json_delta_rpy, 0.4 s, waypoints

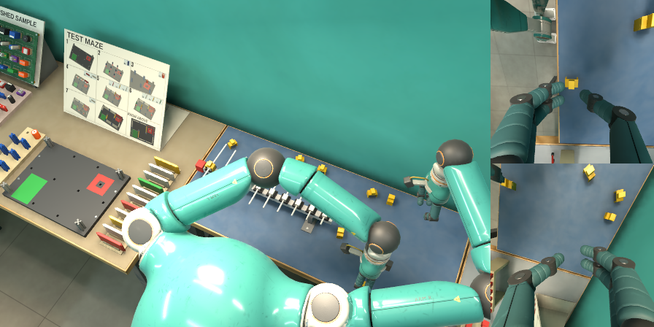R 481 -356 168, 0 0 -100, 93 38 0, 24, tips 0 -21 146, 12 20 147, -12 20 147. L 278 -280 74, 0 0 -100, 100 -2 0, 22, tips 0 20 146, 12 -19 147, -12 -19 147. Base. Camera -244 -263 1262, 49 30 -82, 45 -89 -5

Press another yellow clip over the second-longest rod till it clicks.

{"right": {"position": {"x": -0.1, "y": 0.1, "z": 0.0}, "thumb": {"thumb_x": 0.0, "thumb_y": 0.1, "thumb_z": -0.1}, "index": {"index_x": 0.0, "index_y": 0.1, "index_z": -0.1}, "middle": {"middle_x": 0.0, "middle_y": 0.1, "middle_z": -0.1}}, "left": {"position": {"x": 0.1, "y": -1.1, "z": -34.3}, "rotation": {"roll": 0.0, "pitch": 0.0, "yaw": 0.8}, "grip": 0.18, "thumb": {"thumb_x": 0.0, "thumb_y": 0.1, "thumb_z": -0.5}, "index": {"index_x": 0.0, "index_y": 0.1, "index_z": 0.0}, "middle": {"middle_x": 0.0, "middle_y": -0.3, "middle_z": 0.0}}, "base": {"forward": -0.2, "left": -0.2, "turn_left": 0.0}}
